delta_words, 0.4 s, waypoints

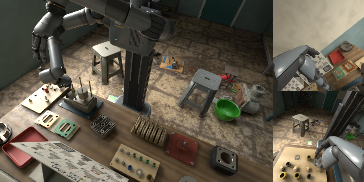R -427 817 787, -30 94 16, 70 10 71, 7, tips 17 30 124, 25 62 125, 6 44 75, -13 40 66. L -304 377 551, 0 100 0, 43 0 90, 96, tips 17 13 122, 29 -106 123, 6 -107 125, -18 -107 121. Base. Camera 832, 7 72 69, 100 -9 0

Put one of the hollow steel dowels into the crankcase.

R left 2 near 1 tipaway 0 close 7t500507500i500497500m500500500r500500500 L right 0 B500500500
